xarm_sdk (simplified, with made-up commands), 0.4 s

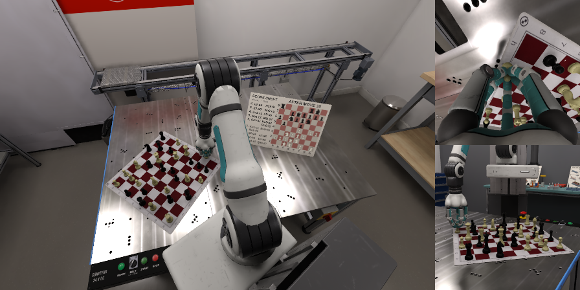R 544 -170 44, 0 0 -100, 14 99 0, 11, tips 0 -13 147, 12 -4 148, 8 11 148, -8 11 148, -13 -5 147. Base. Camera 4 142 902, 50 -36 -79, -58 -81 0
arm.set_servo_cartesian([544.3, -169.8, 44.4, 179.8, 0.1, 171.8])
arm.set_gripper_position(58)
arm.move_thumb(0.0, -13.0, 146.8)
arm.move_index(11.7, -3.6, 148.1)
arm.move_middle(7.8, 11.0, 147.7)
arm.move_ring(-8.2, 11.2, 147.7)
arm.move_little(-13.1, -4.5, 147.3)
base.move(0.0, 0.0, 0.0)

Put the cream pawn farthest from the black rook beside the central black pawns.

arm.set_servo_cartesian([545.2, -155.0, 74.9, 179.8, 0.1, 171.8])
arm.set_gripper_position(0)
arm.move_thumb(0.0, -3.1, 140.9)
arm.move_index(-4.6, 1.8, 137.8)
arm.move_middle(-1.8, -2.5, 138.1)
arm.move_ring(1.4, -1.8, 137.6)
arm.move_little(1.8, 0.3, 138.1)
